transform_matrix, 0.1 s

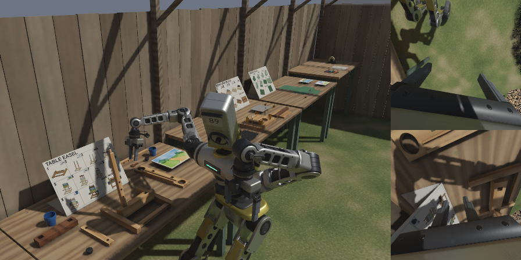R 242 -558 173, 23 16 -96, -24 97 10, 34. L 326 397 404, 0 0 -100, 0 100 0, 110. Base. Camera 972 1002 1036, -56 -74 -38, -79 61 0
right matrix: -0.943 -0.237 0.234 0.242 -0.203 0.966 0.159 -0.558 -0.264 0.103 -0.959 0.173; gripper: 0.034
left matrix: -1.000 0.001 0.001 0.326 0.001 1.000 -0.001 0.397 -0.001 -0.001 -1.000 0.404; gripper: 0.110
base: 0.000 0.000 0.000

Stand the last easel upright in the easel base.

right matrix: -0.964 -0.231 0.134 0.219 -0.228 0.973 0.035 -0.619 -0.138 0.003 -0.990 0.157
left matrix: -1.000 0.001 0.000 0.326 0.001 1.000 0.000 0.397 0.000 0.000 -1.000 0.404
